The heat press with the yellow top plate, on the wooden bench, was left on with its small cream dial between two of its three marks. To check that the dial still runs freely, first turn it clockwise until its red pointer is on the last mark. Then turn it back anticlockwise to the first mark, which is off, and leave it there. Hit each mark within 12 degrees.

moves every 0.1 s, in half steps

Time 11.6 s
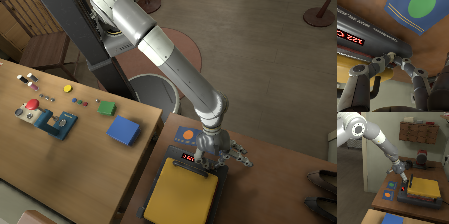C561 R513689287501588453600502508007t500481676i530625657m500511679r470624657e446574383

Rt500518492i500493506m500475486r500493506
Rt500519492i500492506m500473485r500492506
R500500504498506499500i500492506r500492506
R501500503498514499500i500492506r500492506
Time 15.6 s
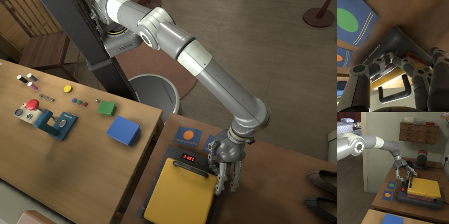C561 R513688286464587468529477407003t500482675i530597676m500508677r470595676e471602386

R483528529511474508500
R485526528515466510500
R486524527515464510500
R488522523513464509500
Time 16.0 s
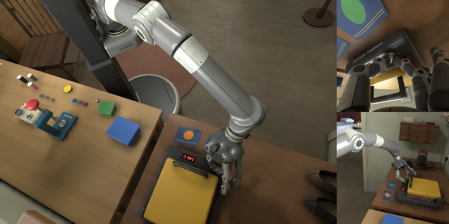C561 R513688286468588466550485415003t500482675i530597676m500508677r470595676e468596386

R489520521512462511500t500520491m500478488
R490518520512462511500
R491514518510462512500
R494512515508462511500
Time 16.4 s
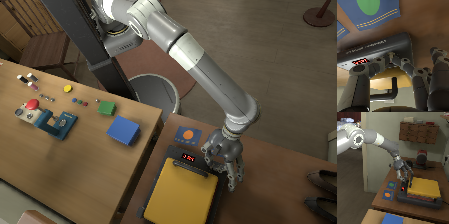C561 R513688286472589463570492429003t500482676i530597676m500508677r470595676e465591386

R494510511506462510500
R495506509506462510500m500480490
R495506509504462509500e492542476
R494506508502460505500
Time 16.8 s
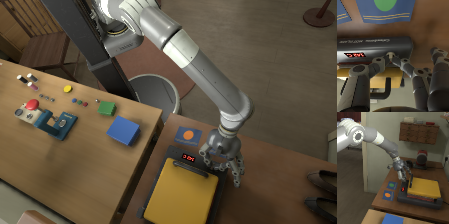C561 R513688286479588458588499453003t500481676i530597676m500507677r470595676e461585386

R494506508500460504500
R495506506501462503500
R495506504501462503500
R495506502501462503500
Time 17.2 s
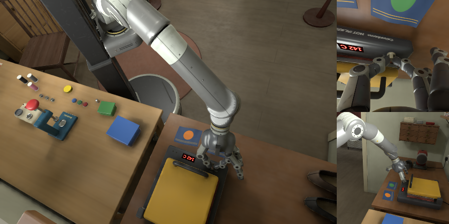C561 R513688287491588454598500480004t500481676i530597676m500508677r470595676e454577385

R495506502500462504500
R495506502500462504500
R497506501499462506500
R497506501499462506500
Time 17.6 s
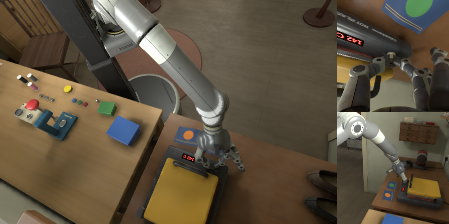C561 R513688287502588452600502508004t500481676i530597676m500509677r470595676e447573384

R496506500498462508500
R496506500498462508500
R496506500498462508500e477552457
R496506500498462508500
